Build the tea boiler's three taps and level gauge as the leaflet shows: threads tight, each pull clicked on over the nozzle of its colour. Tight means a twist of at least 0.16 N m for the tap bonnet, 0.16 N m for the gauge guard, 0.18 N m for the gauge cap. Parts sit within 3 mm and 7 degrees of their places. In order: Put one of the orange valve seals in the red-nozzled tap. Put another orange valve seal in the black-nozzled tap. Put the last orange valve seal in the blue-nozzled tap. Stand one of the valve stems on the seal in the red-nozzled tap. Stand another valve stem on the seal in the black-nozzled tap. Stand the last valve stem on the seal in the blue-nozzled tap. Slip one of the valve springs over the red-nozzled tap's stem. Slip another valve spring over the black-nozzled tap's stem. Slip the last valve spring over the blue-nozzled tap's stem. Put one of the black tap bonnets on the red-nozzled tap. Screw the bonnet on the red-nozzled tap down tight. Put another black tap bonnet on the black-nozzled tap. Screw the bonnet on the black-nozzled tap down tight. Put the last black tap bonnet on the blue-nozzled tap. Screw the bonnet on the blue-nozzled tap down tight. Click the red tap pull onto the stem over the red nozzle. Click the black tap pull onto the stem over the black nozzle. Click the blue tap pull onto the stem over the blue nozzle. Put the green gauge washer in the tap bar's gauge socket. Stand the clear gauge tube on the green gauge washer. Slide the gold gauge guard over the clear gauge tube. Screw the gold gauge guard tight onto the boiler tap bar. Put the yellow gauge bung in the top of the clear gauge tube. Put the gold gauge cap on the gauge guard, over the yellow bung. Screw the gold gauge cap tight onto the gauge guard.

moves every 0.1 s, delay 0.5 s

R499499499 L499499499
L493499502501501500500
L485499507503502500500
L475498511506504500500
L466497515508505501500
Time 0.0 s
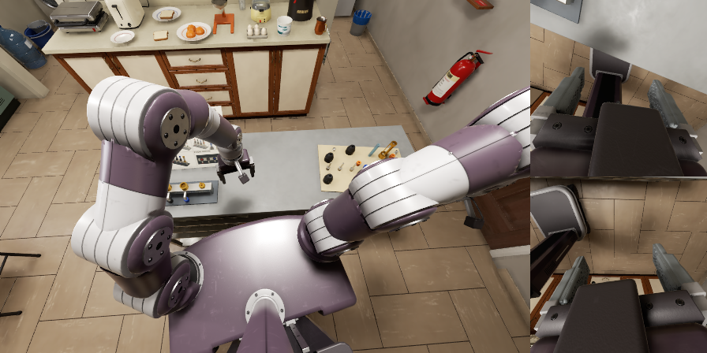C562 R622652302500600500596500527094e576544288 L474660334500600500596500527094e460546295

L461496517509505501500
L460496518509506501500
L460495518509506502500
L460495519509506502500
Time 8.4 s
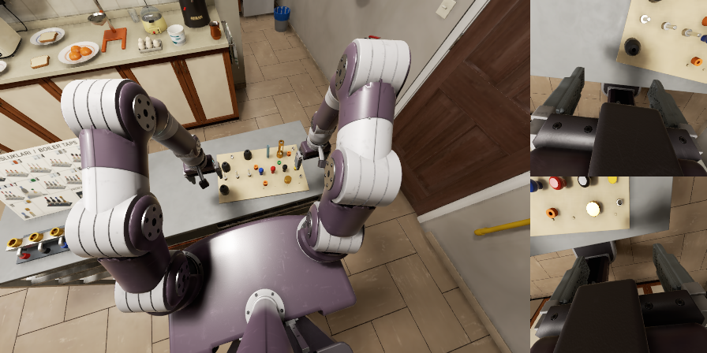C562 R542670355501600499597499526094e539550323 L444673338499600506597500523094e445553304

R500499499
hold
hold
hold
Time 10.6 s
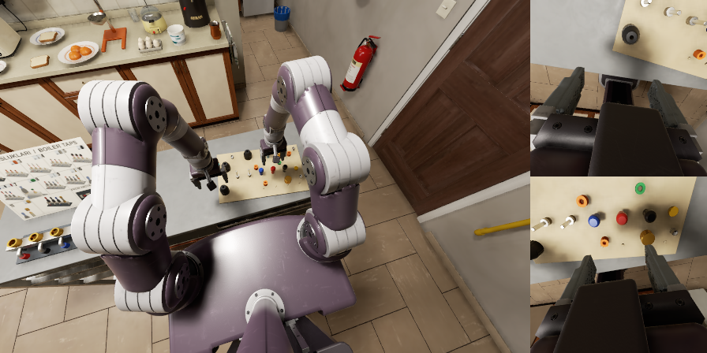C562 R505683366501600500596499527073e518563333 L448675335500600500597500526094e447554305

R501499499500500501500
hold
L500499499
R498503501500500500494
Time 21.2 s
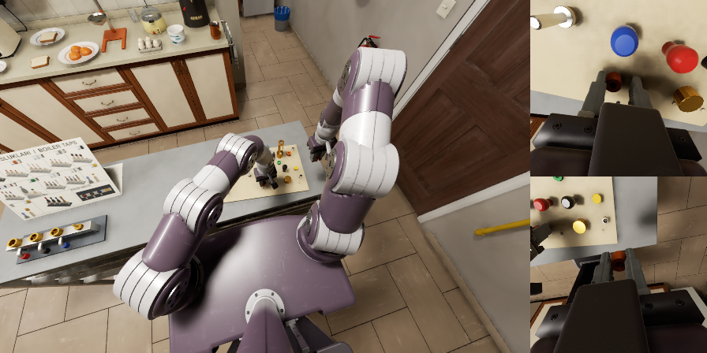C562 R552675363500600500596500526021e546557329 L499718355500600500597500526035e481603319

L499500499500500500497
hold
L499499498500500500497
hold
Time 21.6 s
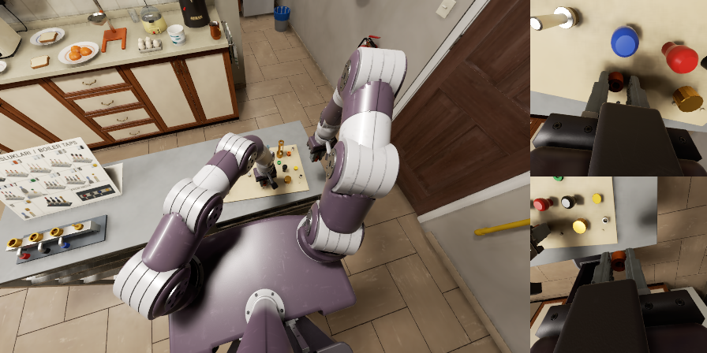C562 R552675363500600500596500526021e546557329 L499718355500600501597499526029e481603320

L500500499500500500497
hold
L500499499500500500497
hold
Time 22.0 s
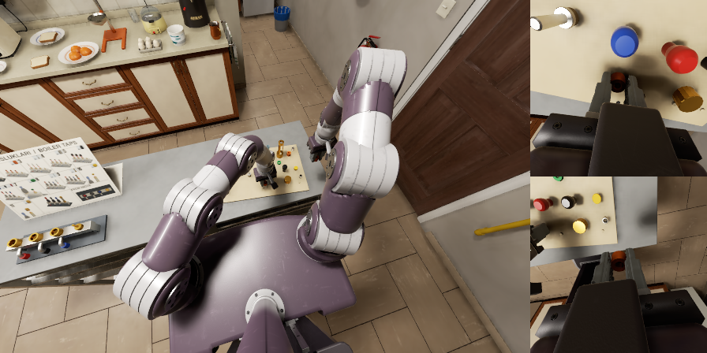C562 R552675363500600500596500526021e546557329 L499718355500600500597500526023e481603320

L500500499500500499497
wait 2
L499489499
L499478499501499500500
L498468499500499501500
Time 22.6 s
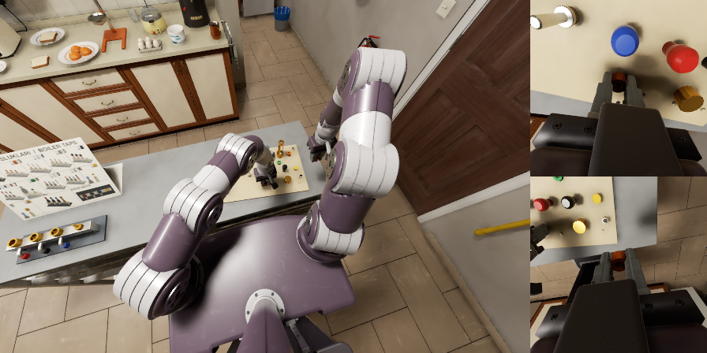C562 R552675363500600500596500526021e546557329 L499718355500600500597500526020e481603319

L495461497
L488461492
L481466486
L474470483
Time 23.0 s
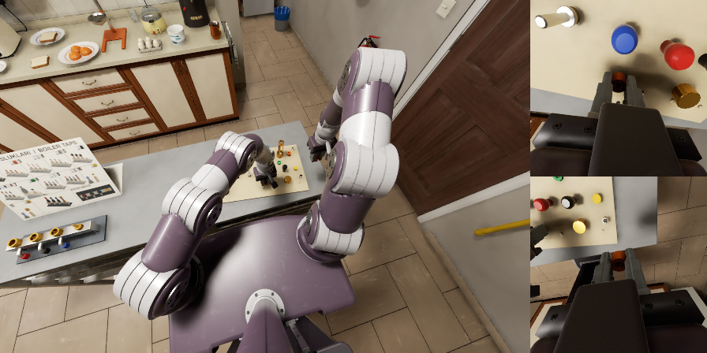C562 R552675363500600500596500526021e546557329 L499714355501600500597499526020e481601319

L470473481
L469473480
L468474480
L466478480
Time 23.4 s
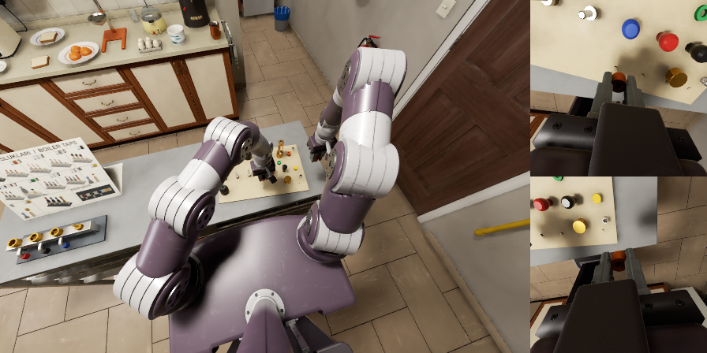C562 R552675363500600500596500526021e545557329 L496699353500600501596500526020e478586317

L464482481
L461488481
L458493482
L458494483
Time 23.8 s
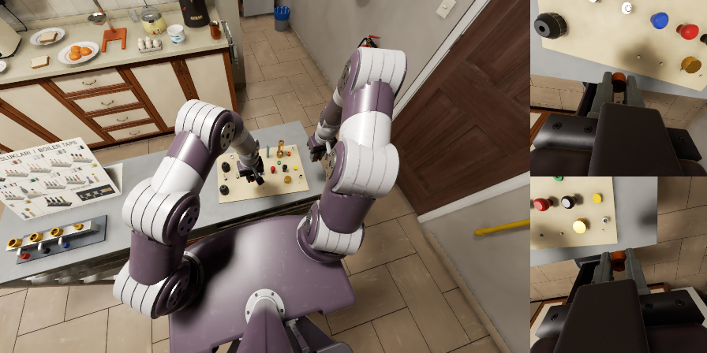C562 R552675363500600500596500526021e546557329 L484687345501600501596499526020e471571313

L458493483
Re500500499 L459494482e474489497
L461495483
L468495486
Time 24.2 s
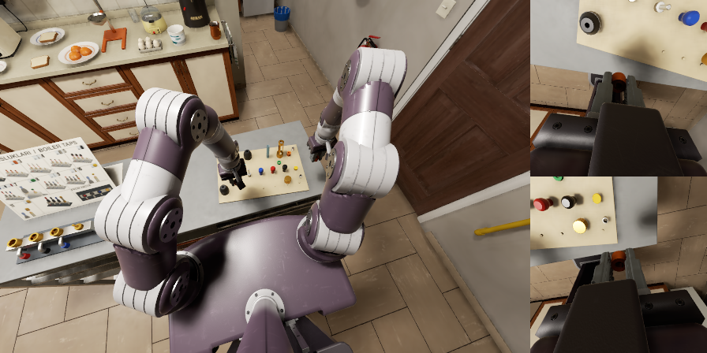C562 R552675363500600500596500526021e546557329 L468681338501600501596499526020e461561309

L478496490
L488498494
hold
hold
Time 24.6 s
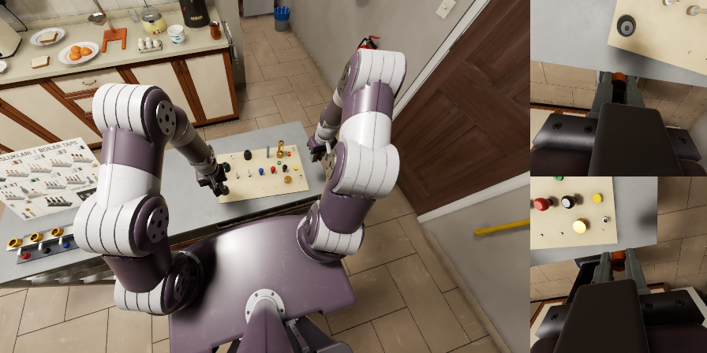C562 R552675363500600500596500526021e546558329 L450679331501600500596499526020e450557306

hold
hold
hold
B500503500
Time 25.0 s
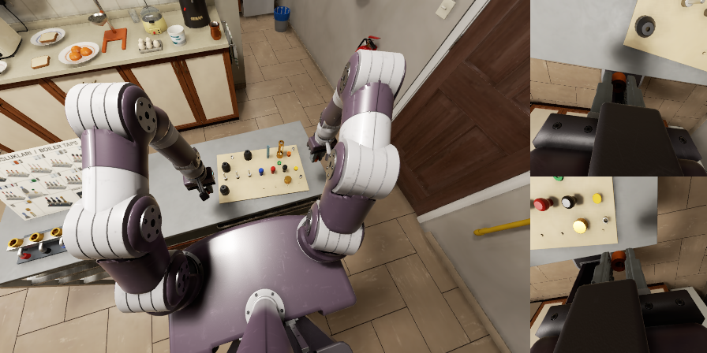C562 R552676363500600500596500526021e546558329 L443678328500600500596500526020e443554305

B500509500
B500516500
B500522500
B500528500
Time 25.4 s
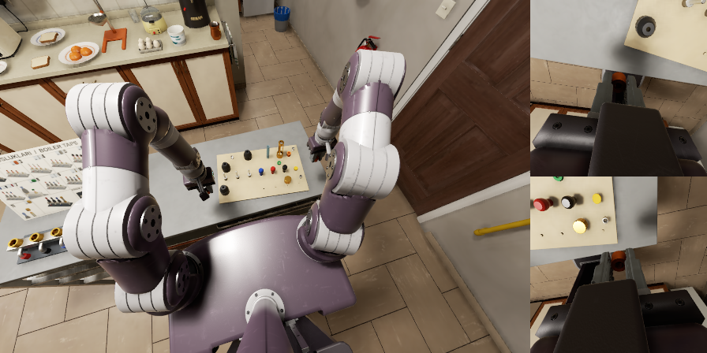C562 R552676363500600500596500526021e546558329 L442678328500600500596500526020e443555305

B500534500
B500540500
B500545500
B500550500
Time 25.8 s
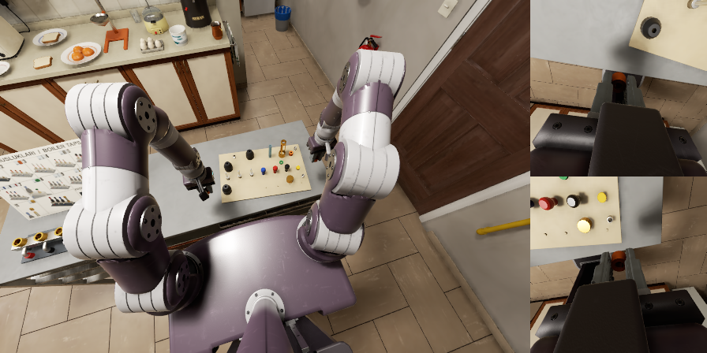C562 R551676363500600500596500526021e546558329 L442678327500600500596500526020e443555304

B500554500
B500558500
B500562500
B500566499
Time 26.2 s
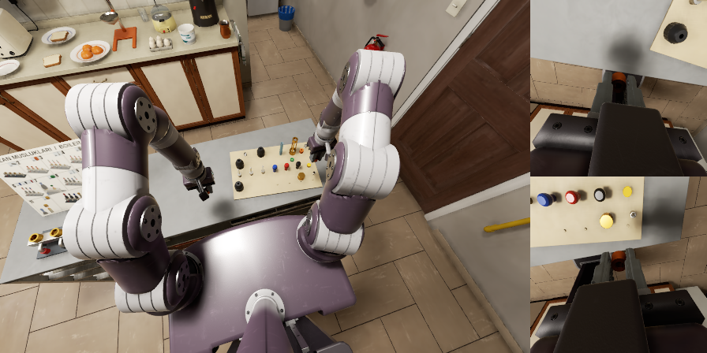C562 R552676363500600500596500526021e547558329 L442678327500600500596500527020e445555305

B500568499
B500570500
B500572500
B500572500
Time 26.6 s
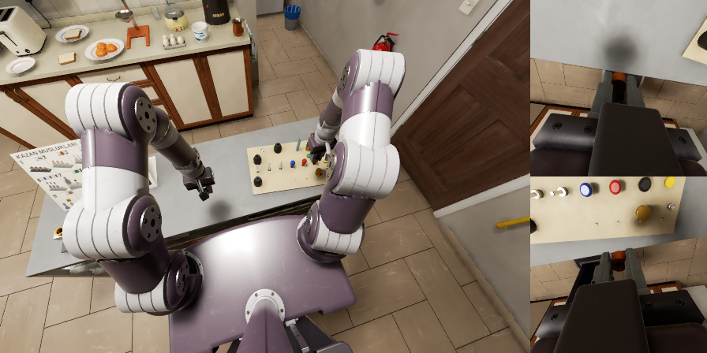C562 R552676363500600500596500526021e549558330 L442678327500600500596500527020e446555305

B499572500
B499572500
B500572500
B500570500
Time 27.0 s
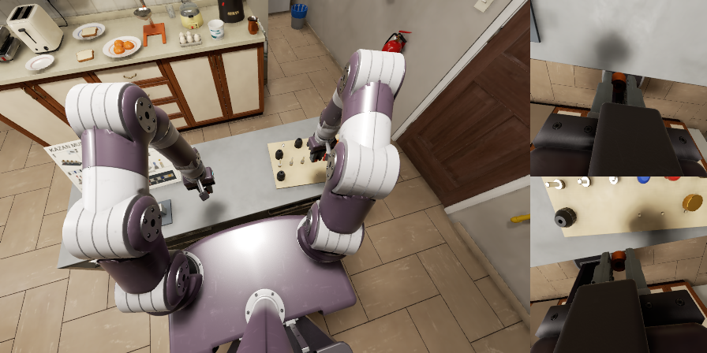C562 R552676363500600500596500526021e549558330 L442678328500600500596500527020e447555306

B500568500
B500565500
B500562500
B500559500
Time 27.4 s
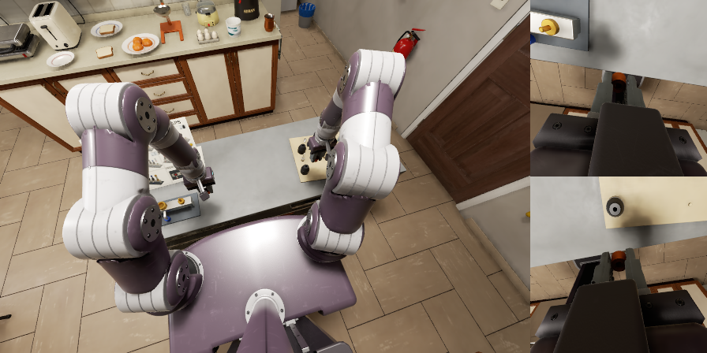C562 R552676363500600500596500526021e550558330 L442678328500600500596500526020e447555306

B500555500
B500550500
B500545500
B500540500
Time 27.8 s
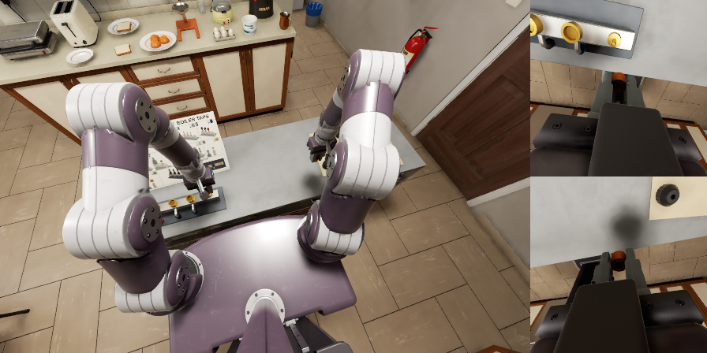C562 R553675363500600500596500526021e550558330 L443678328500600500596500526020e447555306

R502500499500500501500 B500534499
B500527499
B500522500
B500516500
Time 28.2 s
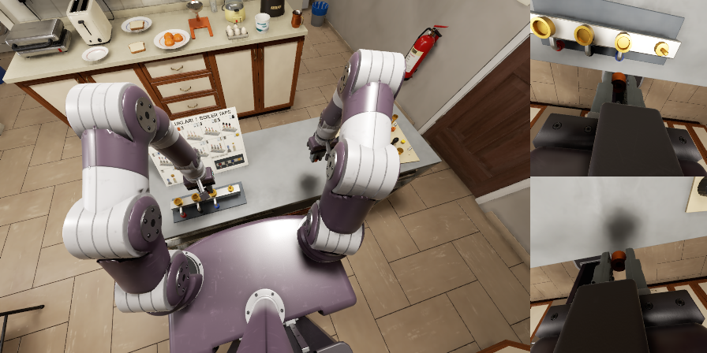C562 R553675363500600500596500526021e549558330 L443678328500600500596500526020e447555306

R501499500 B500509500
hold
hold
L495502500
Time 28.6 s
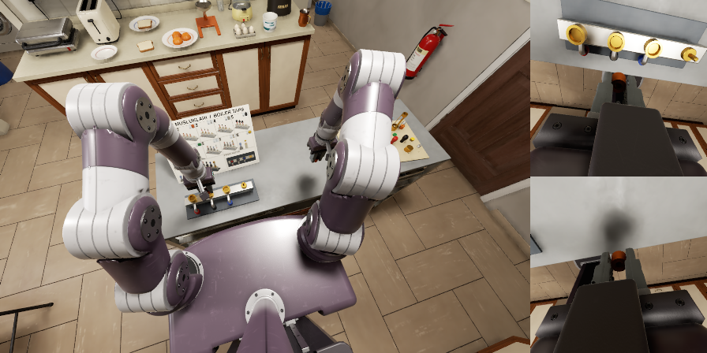C562 R553675363500600500596500526021e548558329 L443678328500600500596500526020e445555305

L487506501
L478509502
L473511502
L471512503
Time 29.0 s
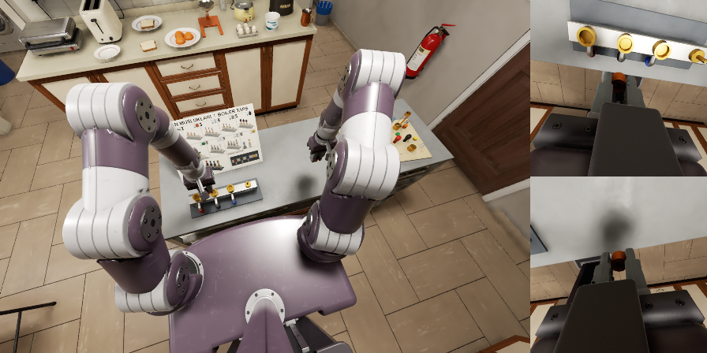C562 R553675363500600500596500526021e547558329 L443678328500600500596500526020e444555305

L473512503
L479509502
L485506501
hold
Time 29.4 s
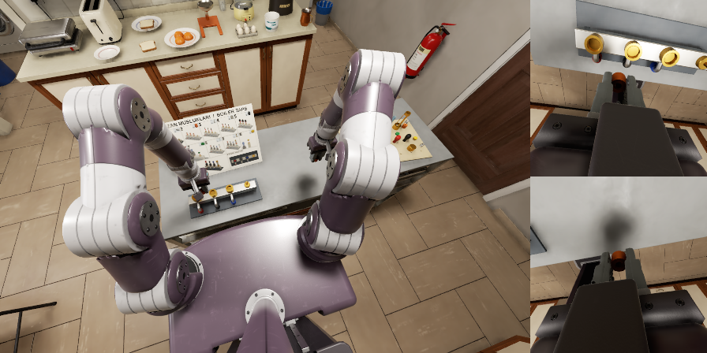C562 R552675363499600500596501526021e546558329 L435681329500600500596500527020e439557306

L498500499
hold
hold
L499504500
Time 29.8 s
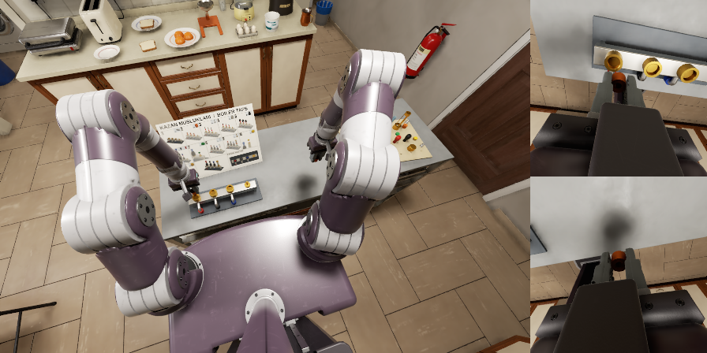C562 R552675363500600500596500526021e546558329 L426686330500600500596500527020e431562309

L499511500
L498517499
L498519498
L499516498
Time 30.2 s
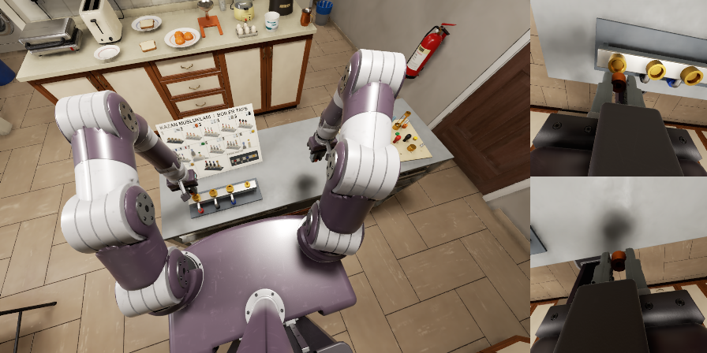C562 R552675363500600500596500526021e546558329 L424686330500600500596500526020e430563309

L499511498
hold
L500501499
L500499499
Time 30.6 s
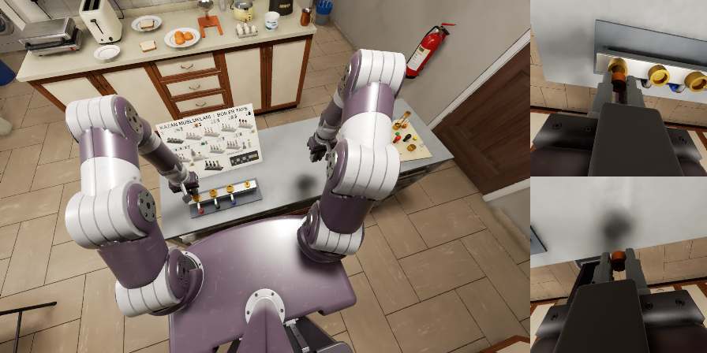C562 R552675363500600500596500526021e546558329 L424692330500600500596500526020e429567312

hold
hold
L500500499
hold
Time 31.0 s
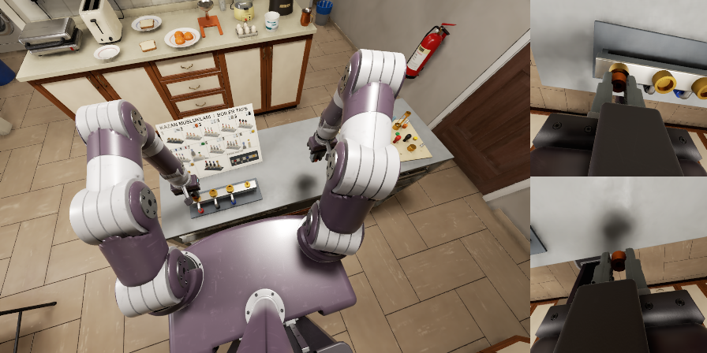C562 R552675363500600500596500526021e546558329 L424697330500600500596500527020e428571314

L500501499
L500502499
L500503499
L500503499
L500499499
hold
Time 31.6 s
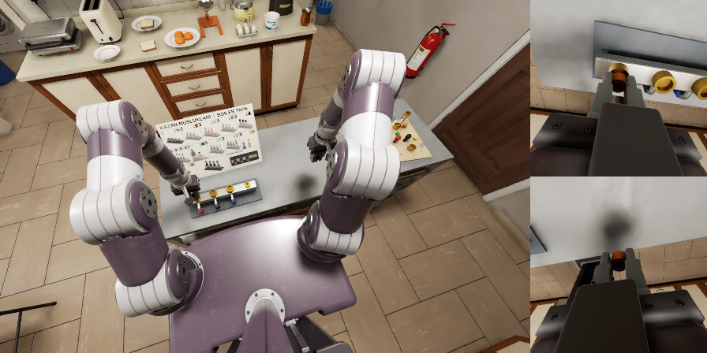C562 R552675363500600500596500526021e546558329 L424697330500600500596500526020e428571314

hold
hold
hold
hold
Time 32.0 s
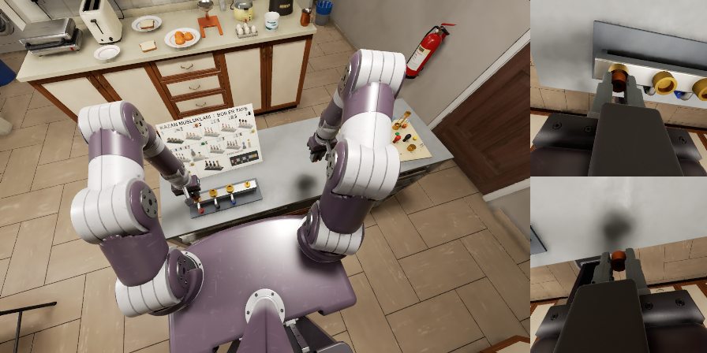C562 R552675363500600500596500526021e546558329 L424698330500600500596500527020e428572315

hold
L499501499
L500502499
L500503499
hold
L499502499
L500502499
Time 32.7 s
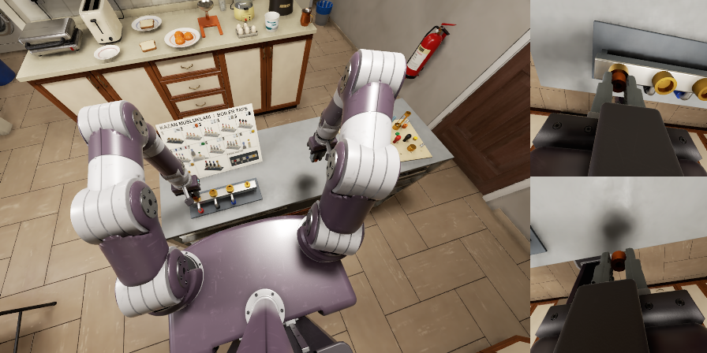C562 R552675363500600500596500526021e546558329 L424697330500600500596500526020e428572314

hold
L498502499
L499500500
L500500500
L500501499
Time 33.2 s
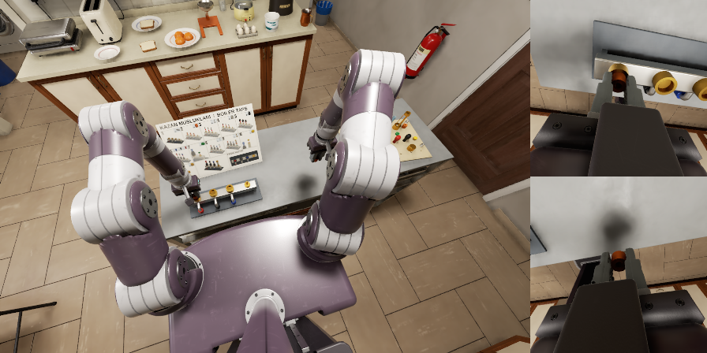C562 R552676363500600500596500526021e546558329 L424698330500600500596500526020e428572315

L500502499
L500502499
L500501499
L500501499
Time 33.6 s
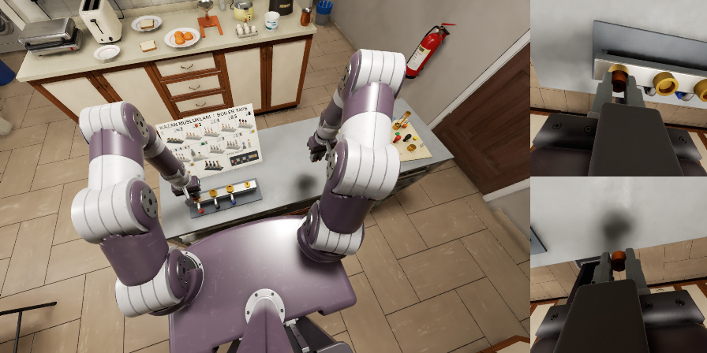C562 R552675363500600500596500526021e546558329 L424698330500600500596500526020e428573315

L500502499
L500503499
hold
hold
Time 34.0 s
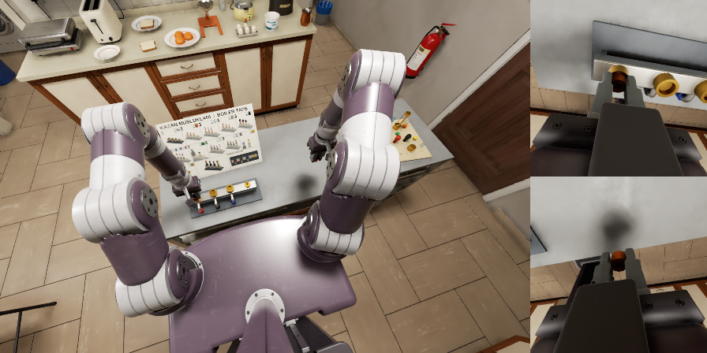C562 R552675363500600500596500526021e546558329 L424699330500600500596500527020e428574315

hold
L499503498499499499500
L499502498
L500502498500500500497
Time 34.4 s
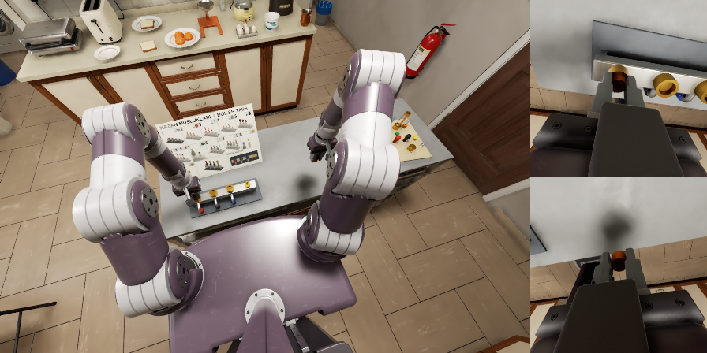C562 R552675363500600500596500526021e546558329 L424699330500600500596500526020e428574316

L499500499
hold
hold
hold
hold
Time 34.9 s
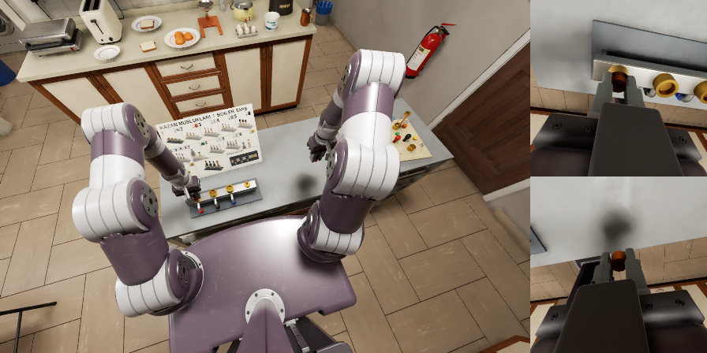C562 R552676363500600500596501526021e546558329 L423699330501600499596500527020e427574315

L500501499500500500493
L500502499
L500504499
L500505499
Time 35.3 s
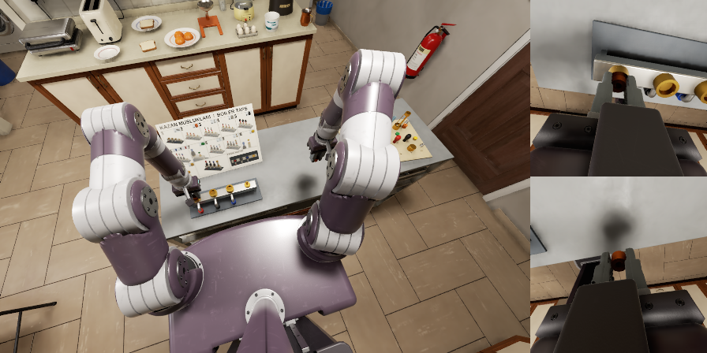C562 R552675363500600500596500526021e546558329 L424699330500600499596500527020e427574315

hold
hold
L500506499
hold
hold
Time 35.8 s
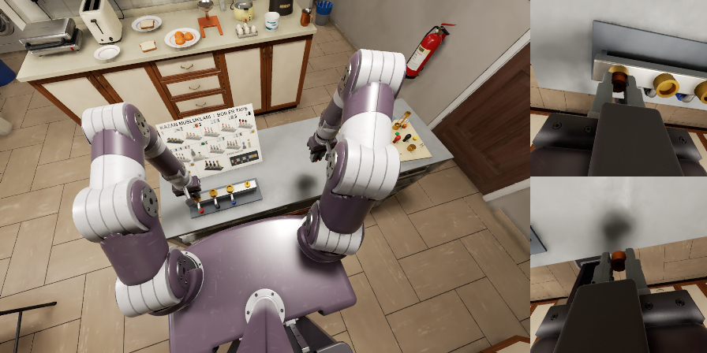C562 R552675363500600500596500526021e546558329 L423699330500600500596500527020e427574316

L500505499
hold
hold
L500506499
hold
L500505499
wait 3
L500502499
L500504499
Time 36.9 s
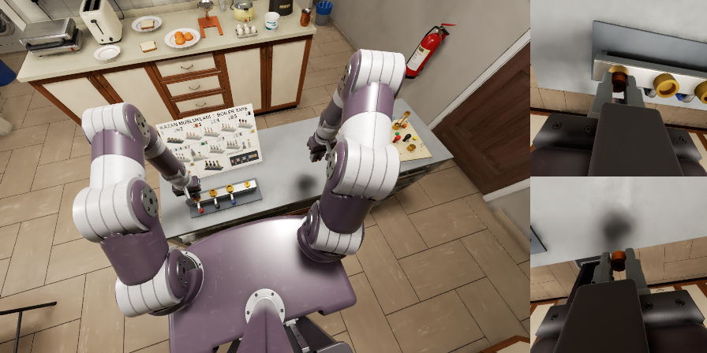C562 R552675364500600500596500526021e546558330 L423699331500600500596500527020e427574316

hold
hold
hold
hold
hold
